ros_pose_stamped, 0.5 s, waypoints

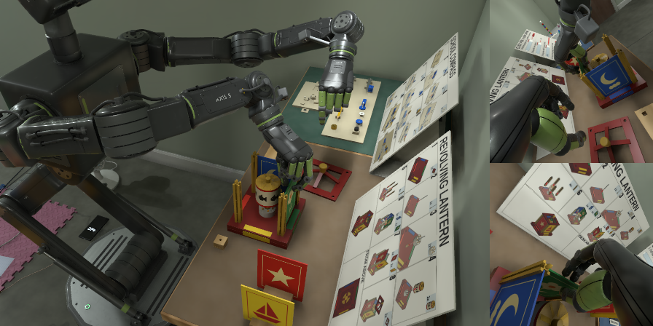R 583 -10 924, 3 -27 -96, 98 -18 8, 13, tips 15 33 124, 24 61 126, 6 60 125, -10 40 64, -21 39 58. L 602 191 980, 1 -21 -98, -7 98 -21, 22, tips 15 -21 124, 15 -73 125, 7 -43 74, -10 -40 66, -22 -39 59. Base. Camera 747 -643 1540, -30 70 -65, 92 38 -2
right_pose: {position: {x: 0.5833, y: -0.0099, z: 0.9237}, orientation: {x: 0.766, y: 0.629, z: -0.074, w: 0.114}}
right_gripper: {position: 0.0132}
right_thumb: {thumb_x: 0.0151, thumb_y: 0.0327, thumb_z: 0.1242}
right_index: {index_x: 0.0240, index_y: 0.0613, index_z: 0.1257}
right_middle: {middle_x: 0.0065, middle_y: 0.0604, middle_z: 0.1251}
right_ring: {ring_x: -0.0098, ring_y: 0.0403, ring_z: 0.0638}
right_little: {little_x: -0.0215, little_y: 0.0390, little_z: 0.0579}
left_pose: {position: {x: 0.6020, y: 0.1913, z: 0.9803}, orientation: {x: -0.036, y: 0.994, z: -0.106, w: 0.004}}
left_gripper: {position: 0.0219}
left_thumb: {thumb_x: 0.0150, thumb_y: -0.0210, thumb_z: 0.1244}
left_index: {index_x: 0.0153, index_y: -0.0725, index_z: 0.1251}
left_middle: {middle_x: 0.0067, middle_y: -0.0435, middle_z: 0.0737}
left_ring: {ring_x: -0.0101, ring_y: -0.0403, ring_z: 0.0661}
left_little: {little_x: -0.0217, little_y: -0.0393, little_z: 0.0591}
base: {forward: 0.0000, left: 0.0000, turn_left: 0.000}

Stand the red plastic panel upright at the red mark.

right_pose: {position: {x: 0.5834, y: -0.0086, z: 0.9350}, orientation: {x: 0.766, y: 0.629, z: -0.074, w: 0.114}}
right_gripper: {position: 0.0129}
right_thumb: {thumb_x: 0.0148, thumb_y: 0.0324, thumb_z: 0.1240}
right_index: {index_x: 0.0240, index_y: 0.0610, index_z: 0.1256}
right_middle: {middle_x: 0.0065, middle_y: 0.0598, middle_z: 0.1252}
right_ring: {ring_x: -0.0098, ring_y: 0.0404, ring_z: 0.0651}
right_little: {little_x: -0.0215, little_y: 0.0390, little_z: 0.0599}
left_pose: {position: {x: 0.6020, y: 0.1915, z: 0.9803}, orientation: {x: -0.036, y: 0.994, z: -0.105, w: 0.004}}
left_gripper: {position: 0.0222}
left_thumb: {thumb_x: 0.0152, thumb_y: -0.0208, thumb_z: 0.1244}
left_index: {index_x: 0.0154, index_y: -0.0726, index_z: 0.1251}
left_middle: {middle_x: 0.0067, middle_y: -0.0434, middle_z: 0.0737}
left_ring: {ring_x: -0.0101, ring_y: -0.0404, ring_z: 0.0658}
left_little: {little_x: -0.0213, little_y: -0.0387, little_z: 0.0599}
base: {forward: 0.0001, left: 0.0001, turn_left: 0.000}
